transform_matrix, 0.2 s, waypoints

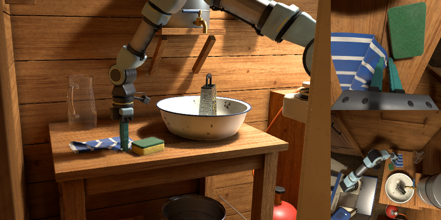R 563 -558 813, 0 -1 -100, -10 100 -1, 11. Camera 812 501 1190, -34 -91 -23, -94 35 1
matrix: -0.995 -0.097 -0.002 0.563 -0.097 0.995 -0.005 -0.558 0.003 -0.005 -1.000 0.813; gripper: 0.011

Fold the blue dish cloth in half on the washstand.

matrix: -0.996 -0.090 0.002 0.563 -0.090 0.996 0.004 -0.556 -0.003 0.003 -1.000 0.810; gripper: 0.002
